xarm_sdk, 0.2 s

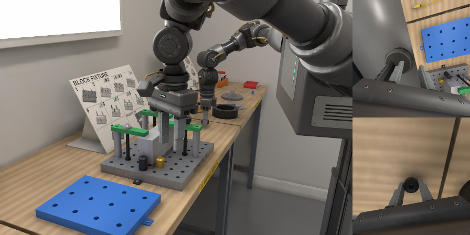R 381 -516 29, 0 -1 -100, 1 -100 1, 36. L 411 259 241, 0 0 -100, 76 -65 0, 39. Base. Camera 302 903 514, 14 -94 -32, -99 -16 3
right.set_servo_cartesian([380.6, -515.9, 29.3, 179.7, -0.1, 0.4])
right.set_gripper_position(278)
left.set_servo_cartesian([410.6, 259.4, 241.5, -179.9, -0.3, 49.2])
left.set_gripper_position(300)
base.move(0.0, 0.0, 0.0)

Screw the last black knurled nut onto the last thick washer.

right.set_servo_cartesian([380.7, -516.0, 73.1, 179.7, -0.1, 0.4])
right.set_gripper_position(195)
left.set_servo_cartesian([410.1, 259.7, 241.6, -179.9, -0.3, 49.2])
